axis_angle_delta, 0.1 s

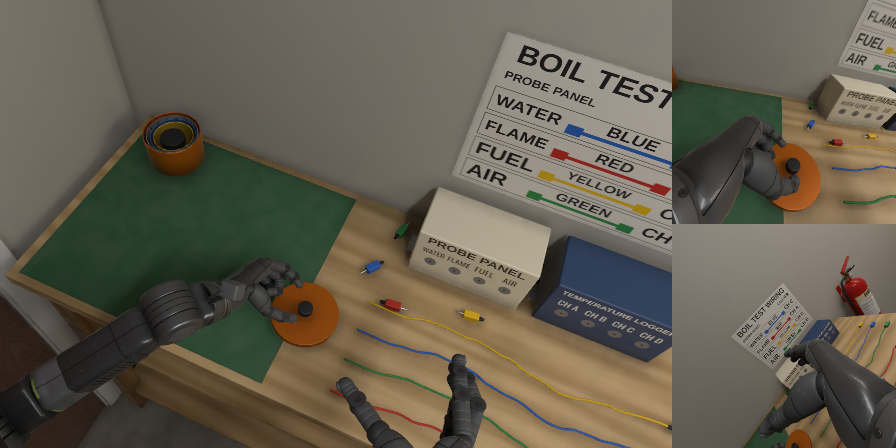R 413 59 358, 43 89 -18, 90 -44 -3, 96, tips 15 -12 123, 21 106 124, 4 106 125, -13 107 122, -28 104 102. L 466 315 55, 53 -53 -67, -71 -70 0, 31, tips 15 -15 124, 15 -78 126, 6 -44 74, -10 -40 66, -21 -39 60. Base. Camera 218 -16 887, 40 40 -82, 78 -62 7

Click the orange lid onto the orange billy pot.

right position: 0.0 0.0 0.0; index: 0.0 0.0 0.0; middle: 0.0 0.0 0.0; ring: 0.0 0.0 0.0
left position: 0.4 -0.5 -1.0; rotation: -0.74 -0.68 -0.01 0.7; gripper: 3.1; thumb: 0.0 0.0 0.1; index: 0.0 0.0 0.0; middle: 0.0 0.0 0.0; ring: 0.0 0.0 0.0; little: 0.0 0.0 0.0
base: 0.0 0.0 0.0
